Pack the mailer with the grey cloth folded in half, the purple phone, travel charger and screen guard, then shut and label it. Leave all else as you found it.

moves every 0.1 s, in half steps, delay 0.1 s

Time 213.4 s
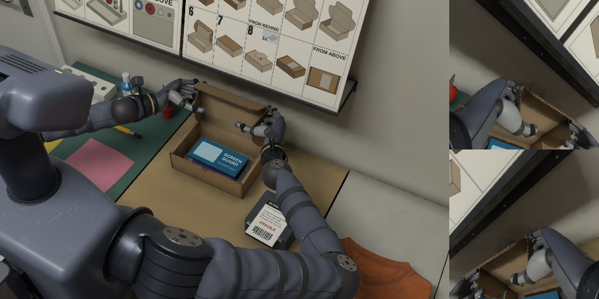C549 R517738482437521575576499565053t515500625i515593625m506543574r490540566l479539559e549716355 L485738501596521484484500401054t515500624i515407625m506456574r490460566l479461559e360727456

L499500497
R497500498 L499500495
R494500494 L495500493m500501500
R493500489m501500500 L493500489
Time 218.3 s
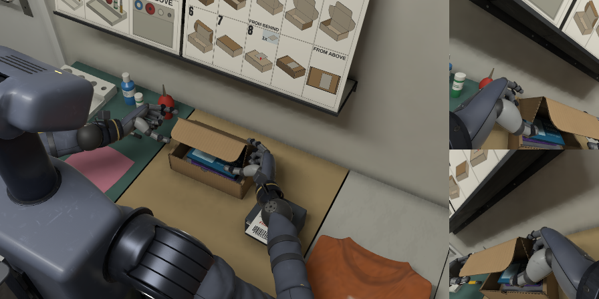C549 R508754462428529563561484578059t515497624i516599625m506544574r490540566l479539559e533736335 L460751489592537487480515403055t515501624i515405626m506456574r490460566l479461559e338728441

Ri499496500 L494468494506506526500t500491500i500508500
L492466493506506529500t500495500
Ri498496501 L494466494507506532500t500495500i500506500
Rm500500501 L500468496505506531500t500496500i500505500
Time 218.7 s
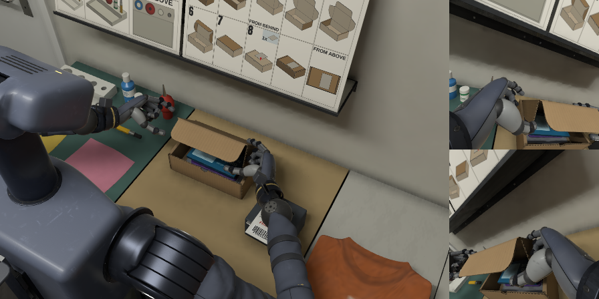C549 R508754463428529563561484578059t515497624i516598625m506544574r490540566l479539559e533736335 L458745488583554485473515405042t515492624i515414625m506456574r490460566l479461559e335709455

L507470495506506529500t500496500i500505500
L519472490506506529500t500496500i500505500
L530474485506506529500t500496500i500505500
Ri499496500 L537476480506506529500t500496500i500504500
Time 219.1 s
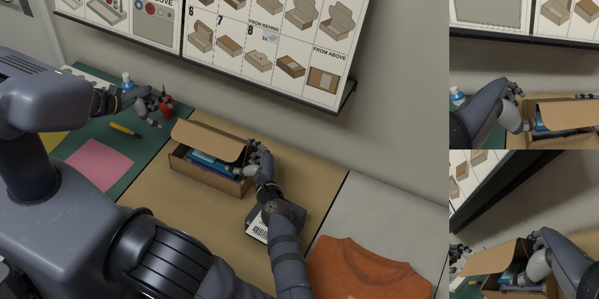C549 R508754462428529563561484577059t515497624i515597625m506544574r490540566l479539559e533736335 L459739487567572486467513407035t515488624i515420625m506456574r490460566l479461559e339697463

L541478477505506531500t500496500i500504500
L544482477505506531500t500496500e576478540
L546484476506506529500t500496500i500502500
Ri499496501 L548490477506506529500t500496500i500505500r500500499
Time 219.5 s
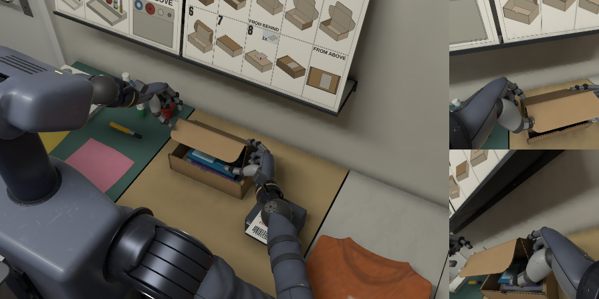C549 R508754462428529563561484578058t515497624i515597625m506544574r490540566l479539559e533736335 L467735482548586486460508409027t515483624i515425625m506456574r490460566l479461559e352693472

L548498477508506530500t500498500i500501500
L551502476508506530500t500494499i500506499m500500499
L552502477506504529500t500501500i500498500m499500500
L547506479506504529500t500501500e594478508
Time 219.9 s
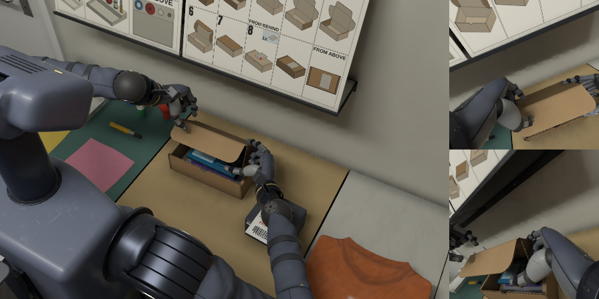C549 R508754462428529563561484577058t515497624i515597625m506544574r490540566l479539559e532736335 L477735477527596490454503411021t515479624i515428625m506457574r490460566l479461559e373690477

Rm501500500 L541508482506506526500m500500501
L531510486505504519500
L523512488503502511500
L512512491
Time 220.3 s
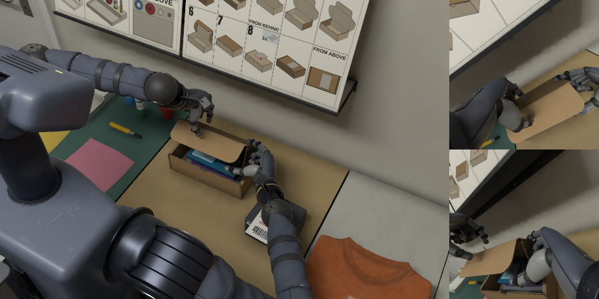C549 R508754462428529563561484578058t515497624i515596626m507544574r490540566l479539559e532737335 L485737473508599493451498413023t515480624i515426625m506457574r490460566l479461559e391687478

Ri500497500 L505510496501500503500
L503506499
hold
Rm499500500
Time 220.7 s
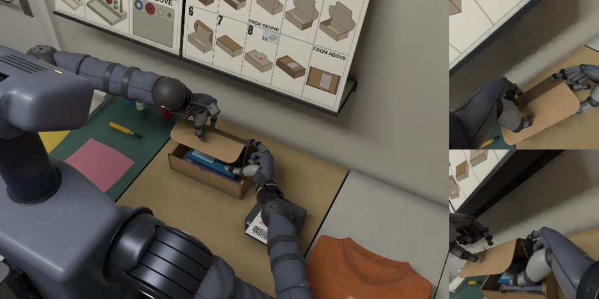C549 R508754462428529563561484578058t515497624i515596625m507544574r490540566l479539559e532737334 L487739472505600494451497413023t515480624i515426625m506457574r490460566l479461559e395688477

Ri499497501
L498500499
L498502499
Ri499498500 L497506498501500498500
L496508495504500498500
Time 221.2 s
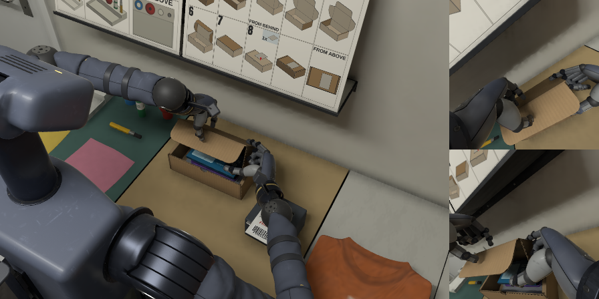C549 R508754462428529563561484577058t515497624i515596626m506544574r490540566l479539559e532736334 L487739472505600494451497413023t515480624i515426625m506457574r490460566l479461559e395688477

L494510494505500499500
L494512494504500498500
L494514494504500498500
L496512495
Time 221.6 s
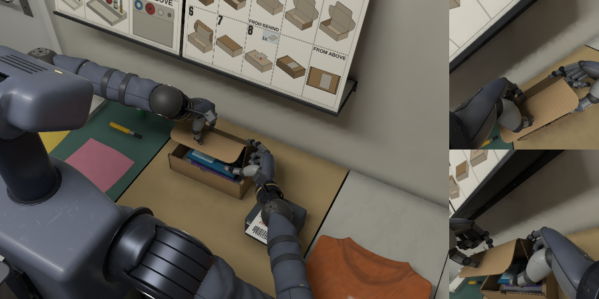C549 R508754462428529563561484578058t515497624i515596625m506544574r490540566l479539559e532736334 L486741471507600497451501413024t515480624i515426625m506457574r490460566l479461559e394690477

L497508498503500499500i500501500
R503500499i500500501 L498504499
R505500499
R510498494i501501500 Li499501500
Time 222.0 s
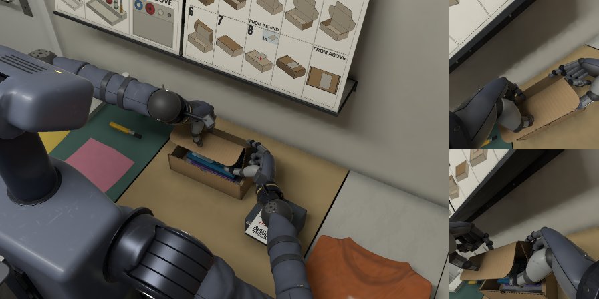C549 R508754462428529563561484578058t515497624i514595626m506544574r490540566l479539559e532737334 L485743470508600499451503413024t515480624i515426625m506457574r490460566l479461559e393691477

R517496491i501501499 Lt499500500
R520496489
R524496486
R527494481 Lt500500501
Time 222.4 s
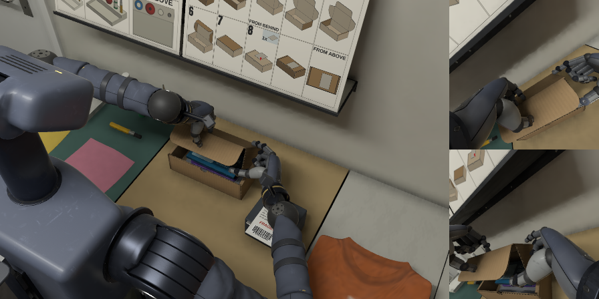C549 R512753460428529563561485578058t515497624i515596625m506544574r490540566l479539559e531737332 L486743470508600499451503413024t515480624i515426625m506457574r490460566l479461559e393691477

R531490479 Li500501500
R533486475
R531486474 L498502499501500498500
R522486478 L498504499507500495500
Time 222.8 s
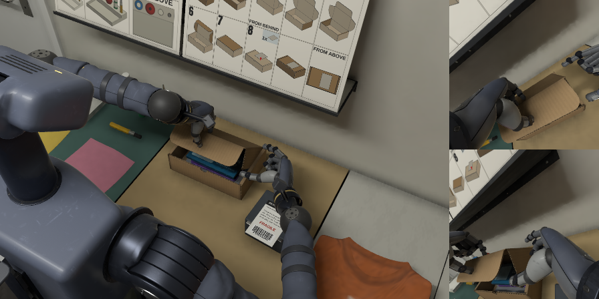C549 R519751455428529563561485578058t515497624i515596625m506544574r490540566l479539559e531737328 L485743470508600499451503413024t515480625i515426625m506457574r490460566l479461559e393691477

R513488485 L498504496514500492500
R507488488 L496508495517500491500t500500499
R505488487 L496512495517500491500e498506499
R505488487 L496512495517500491500
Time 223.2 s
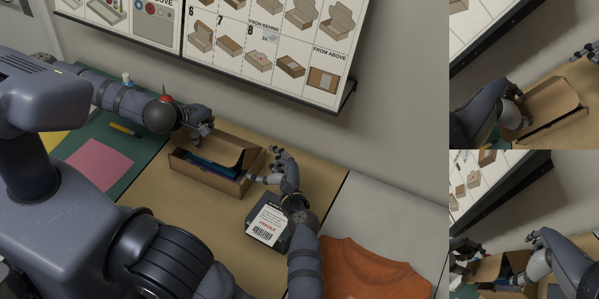C549 R522748451428529563561485578058t515497624i515596625m506544574r490540566l479539559e532735324 L485744470513599509451514414024t515480625i515426625m506457574r490460566l479461559e392692477

R503488490 L499510495518500489500
R502490492 L499512495518500489500
R502492492 L498510496517500491500
R501492491 L498510496517500491500
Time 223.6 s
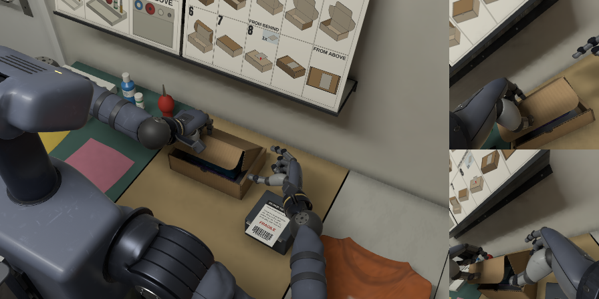C549 R523746449428529563561484577058t515497624i515596625m506544574r490540566l479539559e534733321 L485746469521595522453529417024t515480624i515426625m506457574r490460566l479461559e392695476

R500492493 L498510496518500489500
R500492493 L498510496518500489500i501501500
R500492493 L498512496517500491500
R500494496 L498514499517498491500e508514493
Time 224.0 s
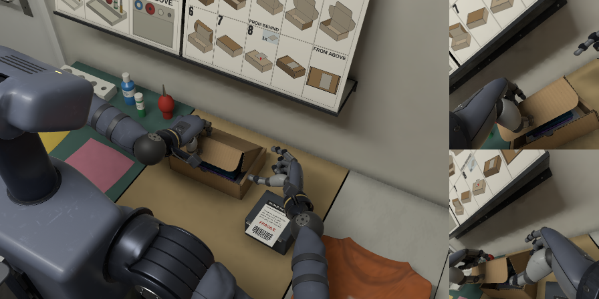C549 R523744447428529563561485578058t515497624i515596625m506544574r490540566l479539559e535731319 L485747469527590533456543421024t515480624i515426625m506457574r490460566l479461559e392699475

R500494496 L500516500517498491500t500501501
R500496496 L501518503517500491500
R499496497 L501518503514500492500
L501518503513500494500i499500500
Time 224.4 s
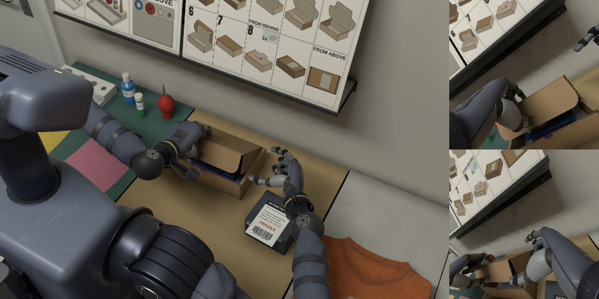C549 R523743446428529563561485578058t515497624i515596625m506544574r490540566l479539559e535730318 L485750469533584544459555427024t515480625i516427625m506457574r490460566l479461559e393702474

R500500500 L501516503511500493500
L502516501508500493500
L500514500506500497500
L500510500505500499500
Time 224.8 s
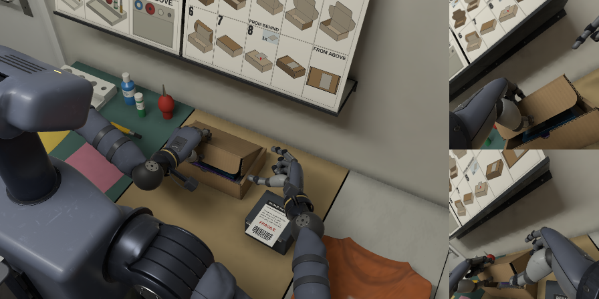C549 R523742446428529563561484578058t515497624i515596625m506544574r490540566l479539559e535730318 L485753469537579550462561431024t515481625i515426625m506457574r490460566l479461559e394706472

L499508502505500499500
hold
Lt500500499
hold
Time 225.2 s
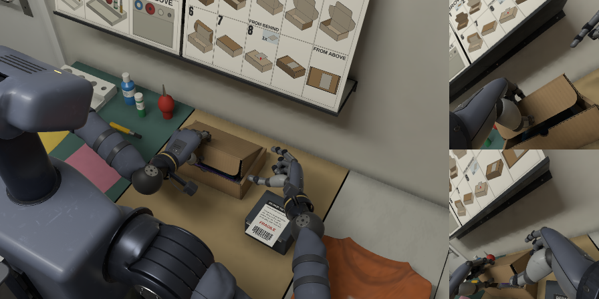C549 R523742446428529563561484578058t515497624i515596625m506544574r490540566l479539559e535730318 L484754469537577552462563433024t515481624i515426625m506457574r490460566l479461559e394707471

hold
R500500500
L502504501501500498500t499499500
L500508500504500498500
L499512497506500497500
L499512497509498496500e512508495
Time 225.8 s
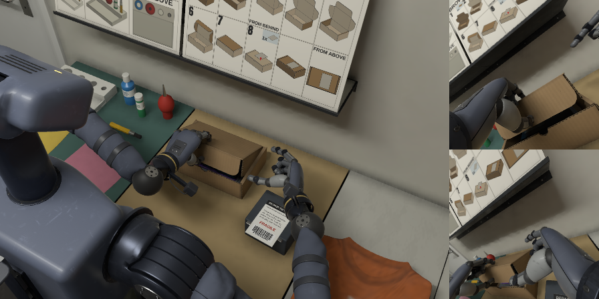C549 R523742446428529563561484578058t515497624i515596625m506544574r490540566l479539559e535730318 L485754469538576553463565433025t515481624i515425626m506457574r490460566l479461559e394708471

L498514499506498497500t499499501
L500512500505500496500
L498514499504500498500i501502500
L498514499504500498500t500499500
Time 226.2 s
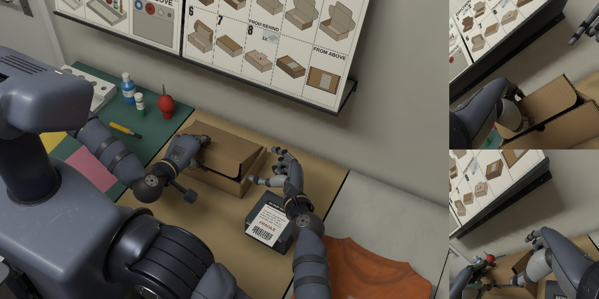C549 R523742446428529563561485578058t515497624i515596625m506544574r490540566l479539559e535730318 L484757468540572556465569436025t514481625i515425626m506457574r490460566l479461559e396710470

L498514499503500499500
L500510500496500502500
L500504500490500506500i500503499
L498500499486500508500
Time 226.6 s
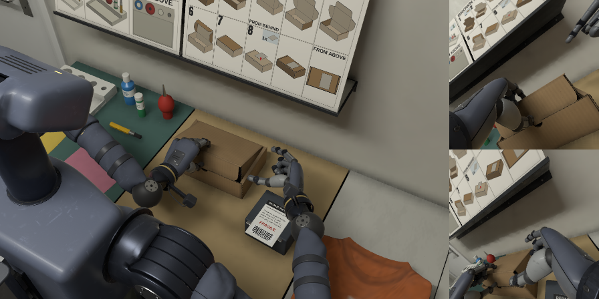C549 R523742446428529563561484578058t515497624i515596625m506544574r490540566l479539559e535730318 L484759468540572557465569437025t515481625i515425626m506457574r490460566l479461559e396712469

L499502497482500511500
L499502495481500512500e495484509
L497500494480500511500
L497502494481500510500i500504500
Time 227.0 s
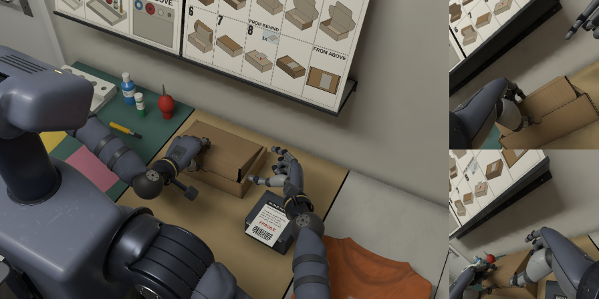C549 R523742446428529563561485578058t515497624i515596625m506544574r490540566l479539559e535730318 L484759467534581547461558429024t515480625i515425625m506457574r490460566l479461559e395709470

L497506494482500511500i500505500
L496508495483502509500i500506500
L496508495484500507500i500507500
L498508496486500508500e501490505
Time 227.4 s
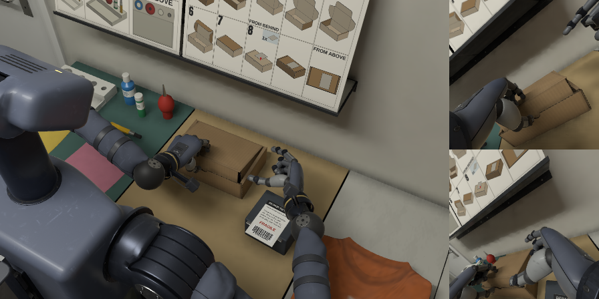C549 R523743446428529563561485578058t515497624i515596625m506544574r490540566l479539559e535730318 L483761465528589535456545422024t515480625i515424626m506457574r490460566l479461559e393707471

L498508496489500507500i500506499
L498510496490500506500
L498510496490500506500
L498510496490500506500i501504499
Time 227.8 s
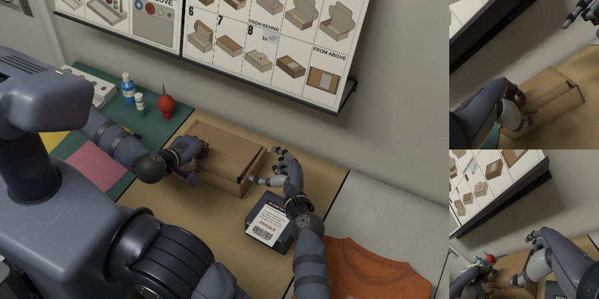C549 R523743446428529563561485578058t515497624i515596625m506544574r490540566l479539559e536730318 L482763464523593527455535418023t515480625i515427625m506457574r490460566l479461559e393706472

L499510497491500504500
L500512500494500503500
L500512500495500504500t500501500i500502500
L499512497495500504500
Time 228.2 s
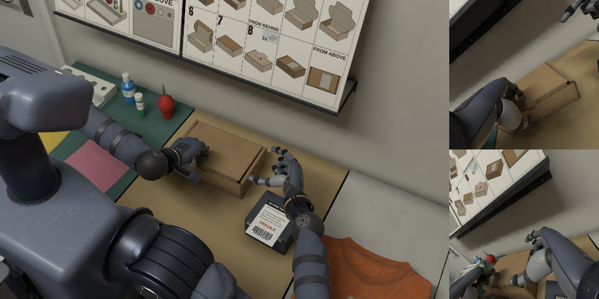C549 R523742446428529563561485578058t515497624i515596625m506544574r490540566l479539559e536730318 L482765463520596521454528416022t515480625i515429625m506457574r490460566l479461559e392706472

L499510497i500501501
L498508499497500501500i500501501
L500506500i500501500
Li500500499
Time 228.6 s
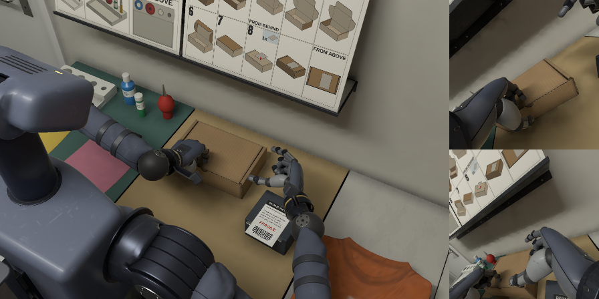C549 R523742446428529563561485578058t515497624i515596625m506544574r490540566l479539559e536730318 L481767463518597519453525415023t514481625i515428626m506457574r490460566l479461559e392707472

hold
hold
hold
L500498500i500500501
L499494502i500499501
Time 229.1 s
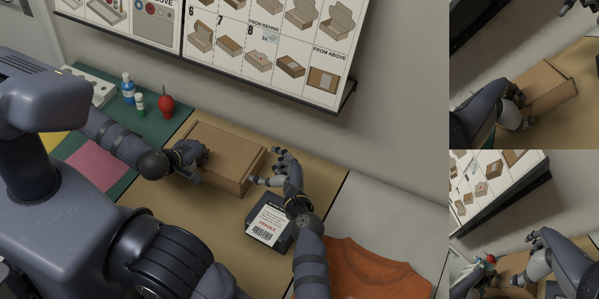C549 R523742446428529563561485578058t515497624i515596625m506544574r490540566l479539559e535730318 L481767463518597519453525415024t514481625i515427625m506457574r490460566l479461559e392707472

L499482502
L501472503t501495500i500504500e500480507
L503462506t501495499i500505499m500500499e500472512
L505454515499502502500t500496500i500504500m500499500
